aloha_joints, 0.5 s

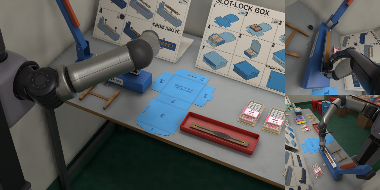R joints 114 48 41 88 -37 -34 -55, 544 -169 95, -1 -1 -100, 51 86 -2, 35, tips 13 16 104, 20 63 106, 5 63 105, -8 34 55. Torso joints 771. Camera -686 -938 1239, 64 38 -67, 49 -87 -3
[1.988, 0.830, 0.715, 1.532, -0.652, -0.590, -0.957, 0.43, 0.013, 0.016, 0.104, 0.020, 0.063, 0.106, 0.005, 0.063, 0.105, -0.008, 0.034, 0.055, 0.771]

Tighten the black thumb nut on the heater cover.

[1.662, 0.528, 1.020, 0.835, -0.562, -1.525, -2.038, 0.44, 0.013, 0.016, 0.104, 0.020, 0.064, 0.106, 0.005, 0.063, 0.105, -0.008, 0.034, 0.055, 0.771]
